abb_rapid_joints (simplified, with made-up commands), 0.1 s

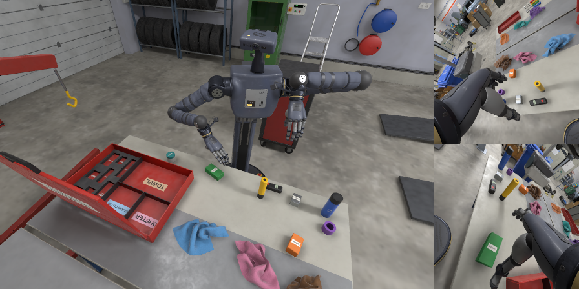R joints -12 55 3 141 62 -73 -4, 348 -230 148, 0 0 -100, 70 71 0, 96, tips 15 -36 107, 21 129 108, 4 129 109, -13 130 106, -30 124 84. L joints 123 41 -91 124 86 -84 77, 443 93 407, 0 0 -100, -99 13 0, 88, tips 15 3 125, 21 -99 126, 4 -102 126, -12 -100 122, -28 -100 105. Torso joints 755. Base. Camera 1170 -247 982, -74 2 -67, 2 100 1
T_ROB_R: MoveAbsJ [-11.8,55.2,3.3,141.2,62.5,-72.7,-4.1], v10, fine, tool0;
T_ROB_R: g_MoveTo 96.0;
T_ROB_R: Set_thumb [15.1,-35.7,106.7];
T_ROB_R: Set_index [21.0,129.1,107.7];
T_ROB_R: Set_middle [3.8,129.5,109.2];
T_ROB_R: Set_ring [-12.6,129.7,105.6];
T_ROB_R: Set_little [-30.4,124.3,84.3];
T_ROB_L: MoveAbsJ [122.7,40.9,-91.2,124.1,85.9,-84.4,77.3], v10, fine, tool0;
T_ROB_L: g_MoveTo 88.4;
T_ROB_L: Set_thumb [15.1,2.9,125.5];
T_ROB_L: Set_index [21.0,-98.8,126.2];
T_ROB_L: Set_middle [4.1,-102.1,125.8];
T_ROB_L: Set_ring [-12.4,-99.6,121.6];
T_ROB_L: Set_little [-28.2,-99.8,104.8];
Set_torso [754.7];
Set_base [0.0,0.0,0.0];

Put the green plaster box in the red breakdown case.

T_ROB_R: MoveAbsJ [-13.0,54.5,2.7,140.5,61.1,-71.6,-5.2], v60, fine, tool0;
T_ROB_R: Set_thumb [15.1,-33.1,109.2];
T_ROB_R: Set_index [21.0,126.1,109.7];
T_ROB_R: Set_middle [3.8,127.5,111.2];
T_ROB_R: Set_ring [-12.6,127.7,107.6];
T_ROB_R: Set_little [-29.4,122.3,86.3];
T_ROB_L: MoveAbsJ [118.1,43.2,-95.5,127.7,78.6,-77.7,75.9], v300, fine, tool0;
T_ROB_L: g_MoveTo 84.1;
T_ROB_L: Set_thumb [15.1,2.6,125.0];
T_ROB_L: Set_index [21.0,-96.4,125.9];
T_ROB_L: Set_middle [4.1,-95.1,124.8];
T_ROB_L: Set_ring [-12.4,-94.6,121.6];
T_ROB_L: Set_little [-28.2,-96.8,106.8];
